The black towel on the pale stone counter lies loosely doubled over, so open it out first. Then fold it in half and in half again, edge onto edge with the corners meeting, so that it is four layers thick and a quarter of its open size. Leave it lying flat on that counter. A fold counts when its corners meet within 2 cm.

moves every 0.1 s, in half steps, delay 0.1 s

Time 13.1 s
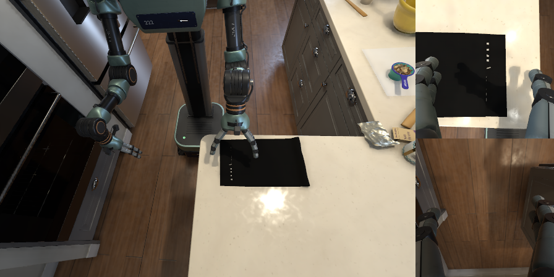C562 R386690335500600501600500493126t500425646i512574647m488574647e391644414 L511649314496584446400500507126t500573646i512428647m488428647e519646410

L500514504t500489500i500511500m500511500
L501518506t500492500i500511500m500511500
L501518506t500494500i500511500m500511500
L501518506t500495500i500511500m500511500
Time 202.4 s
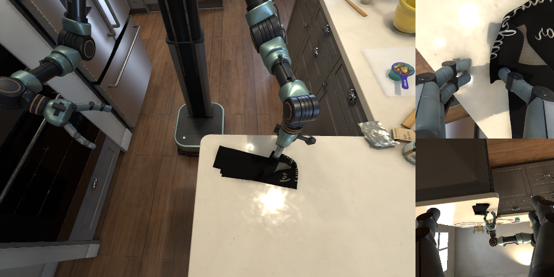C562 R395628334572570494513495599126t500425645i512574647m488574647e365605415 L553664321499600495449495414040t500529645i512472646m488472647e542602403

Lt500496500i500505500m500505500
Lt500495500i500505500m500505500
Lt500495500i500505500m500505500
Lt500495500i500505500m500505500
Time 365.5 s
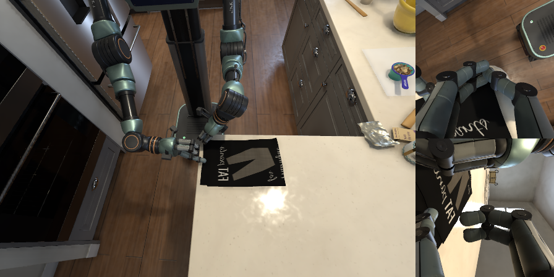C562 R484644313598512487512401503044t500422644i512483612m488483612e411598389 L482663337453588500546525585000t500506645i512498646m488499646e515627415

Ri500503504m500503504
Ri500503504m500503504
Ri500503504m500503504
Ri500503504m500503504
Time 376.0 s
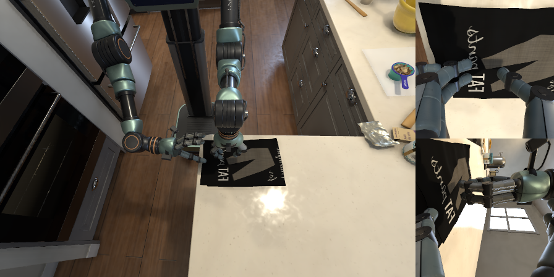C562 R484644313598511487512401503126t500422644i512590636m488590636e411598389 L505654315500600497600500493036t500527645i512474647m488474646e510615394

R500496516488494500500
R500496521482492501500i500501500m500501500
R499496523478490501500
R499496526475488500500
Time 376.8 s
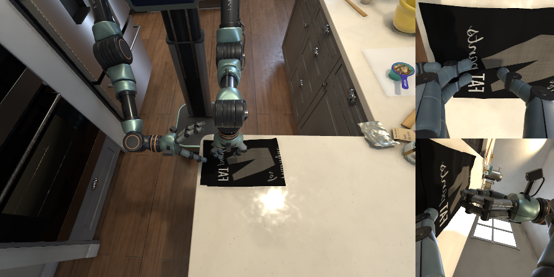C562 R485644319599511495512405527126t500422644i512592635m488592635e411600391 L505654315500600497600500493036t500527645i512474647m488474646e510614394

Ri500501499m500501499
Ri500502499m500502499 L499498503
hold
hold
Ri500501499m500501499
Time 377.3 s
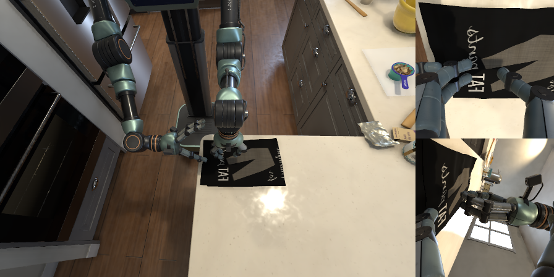C562 R485645320599511497511406532126t500422644i512596633m488596633e411598389 L505654315500600497600500493036t500527645i512474647m488474646e510615394

R497498506i500502499m500502499
R497502506
R497502506500502500500
R497502506i500502499m500502499
R497504506499502498500i500502498m500502498
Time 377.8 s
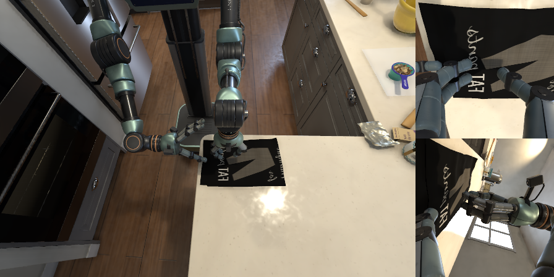C562 R485646320599511496511406532126t500422644i512598632m488598632e410597388 L505654315500600497600500493036t500527645i512474647m488474646e510615394

R497504506499504498500i500503498m500503498e498502501
R499502505i500503498m500503498
R499500505500504500500i500502499m500502499
R500502507499504498500i500502498m500502498
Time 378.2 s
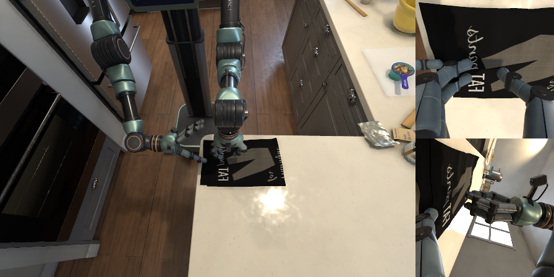C562 R484647320599510494511406532126t500422644i512602630m488602630e410597389 L505654315500600496600500493036t500527645i512474647m488474646e510614394

R500502507i500502498
R500504507500502500500m500502498
R499504505500504500500i500501499m500501499e500512509
R499496505500500500500e501508506
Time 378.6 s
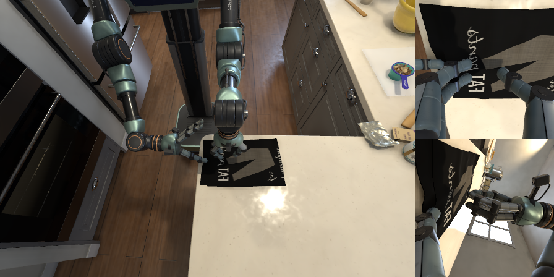C562 R484648320599509492511406532126t500426645i512604628m488603628e410599390 L505654315500600497600500493036t500527645i512474647m488474646e510615394

Re500514509
Re500510509
hold
hold
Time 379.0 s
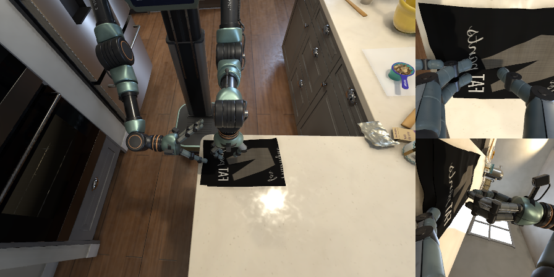C562 R484648320599509492512406533126t500425645i512604628m488603628e411602392 L505654315500600497600500493036t500527645i512474647m488474646e510615394

R499496505
R499496505502502499500
hold
R500498507499502498500
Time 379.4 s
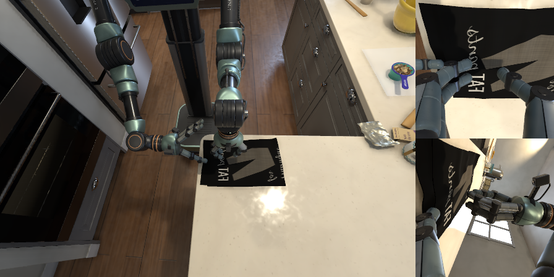C562 R484648320599509492511406532126t500424645i512604628m488603628e411603393 L505654315500600497600500493036t500527645i512474647m488474646e510615394

hold
hold
hold
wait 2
L490500499
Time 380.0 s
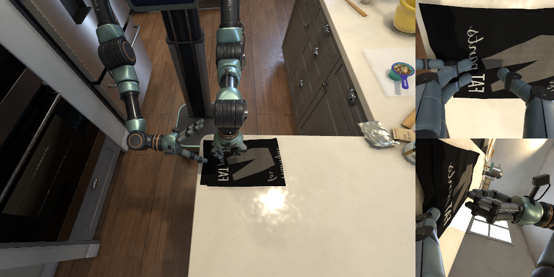C562 R485648320599508490511406533126t500425645i512604628m488603628e411604394 L505654315500600497600500493036t500527645i512474647m488474646e510615394

R499498505 L479502496
L472508495
L470514496
L475518496
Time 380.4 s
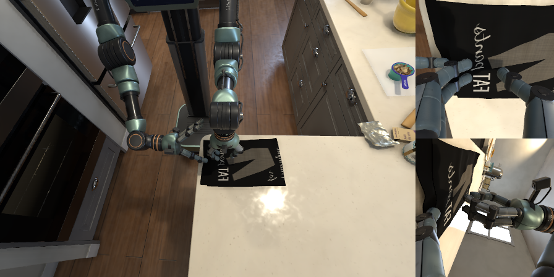C562 R485648320599508490511406533126t500425645i512604628m488603628e411603393 L501655314500600497600500493036t500527645i512474647m488474646e507614393

L478518499
R499498505 L487516501
L490516503
L495510503
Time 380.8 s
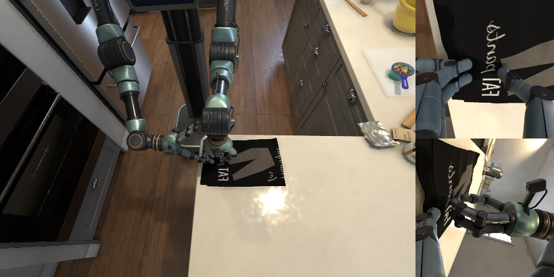C562 R485648320599508490511406533126t500425645i512604628m488603628e411603393 L497660313500600497600500493036t500527645i512474647m488474646e504614394

hold
hold
hold
L498500501
L498504501
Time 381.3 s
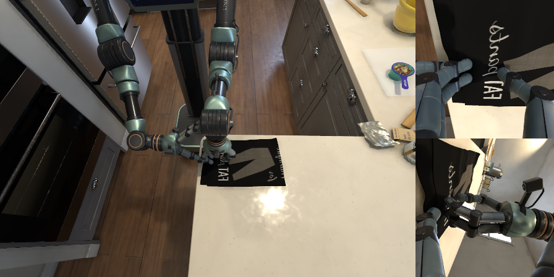C562 R484648320599508490511406533126t500425645i512604628m488603628e411603393 L496661313500600497600500493036t500527645i512474647m488474646e504614394

L501504502
L501504502
L501506502
L499506503
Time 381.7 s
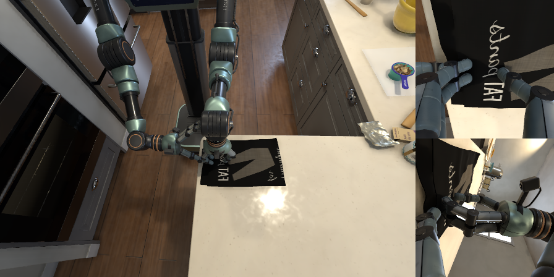C562 R484648320599508490511406533126t500426645i512604628m488603628e411603393 L496663313500600497600500493036t500527645i512474647m488474646e504614394

L499506503
L498506501
L499504503
R499496503500500500500 L499498503
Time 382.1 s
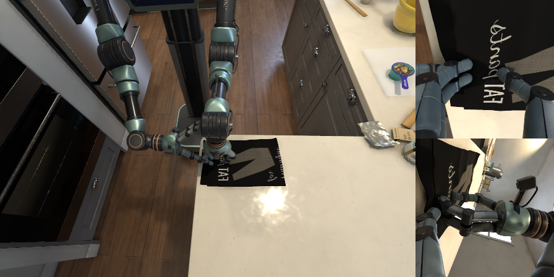C562 R484648320599508490511406533126t500425645i512604628m488603628e411603393 L496664313500600496600500493035t500527645i512475646m488474646e504614394

R499496503
Li500499501
hold
Li500499501
hold
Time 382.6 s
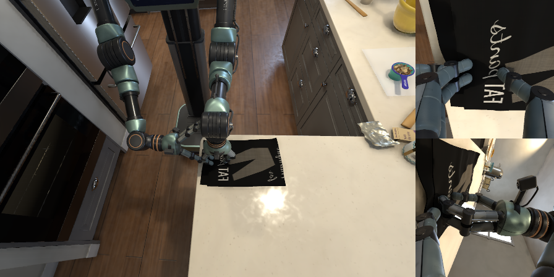C562 R485648320599508490511406533126t500425645i512604628m488603628e411603393 L496664313500600497600500493035t500527645i512475647m488474646e504614394

hold
R499498505 Li500498500
hold
R499500505
hold
Li500498501
hold
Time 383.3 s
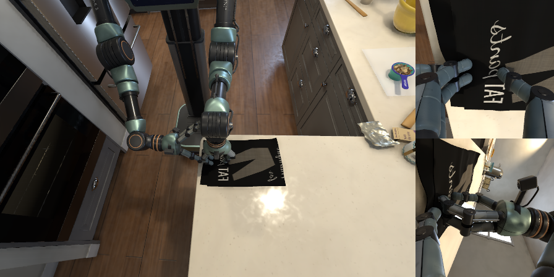C562 R485648320599508490511406533126t500426645i512604628m488603628e411602392 L496664313500600497600500493036t500527645i512474647m488474646e504614394

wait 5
L501500502t500496500i500504500m500504500
L505500501i500505500
L508500502t500496500i500505500m500504500
L510500501t500496500i500505500m500504500
L510500501t500496500i500505500m500504500
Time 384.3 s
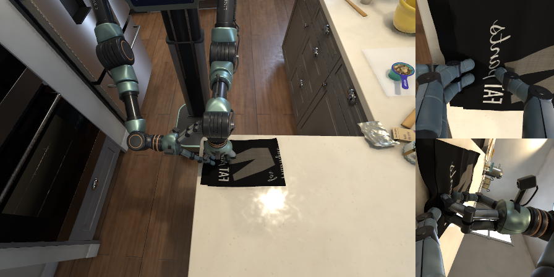C562 R484648320599508490511406533126t500426645i512604628m488603628e411602392 L497664313500600497600500493029t500523645i512478647m488477646e505614394

L510500501t500496500i500505500m500504500
L508500502t500496500i500505500m500504500
L508500502t500496500i500505500m500504500
L509502500t500496500i500505500m500504500
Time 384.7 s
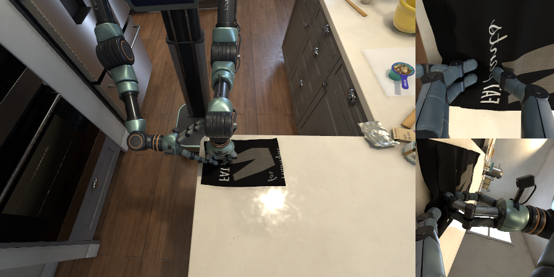C562 R484648320599508490511406533126t500426645i512604628m488603628e411602392 L499664313500600497600500493019t500518645i512482647m488482646e506614394

L509502500t500496500i500505500m500504500
L508500502t500496500i500505500m500504500
L508502502t500496500i500506499m500504500
L508502502t500496500i500506499m500504500
